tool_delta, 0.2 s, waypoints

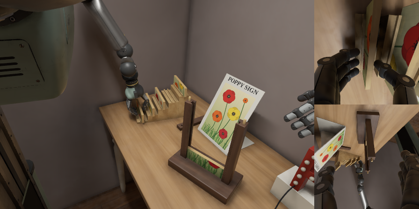R 351 269 414, -50 79 36, -58 0 -82, 126, tips 0 -75 145, 23 74 147, 0 74 147, -23 74 147. L -92 582 894, 17 98 5, 95 -17 25, 28, tips 0 24 145, 23 -22 147, 0 -22 147, -23 -22 147. Base. Camera 1399, 0 53 85, 100 0 0

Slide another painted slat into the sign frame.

R500500500 L500500500500500500490t500494500i500505500m500506500r500506500 B500500500
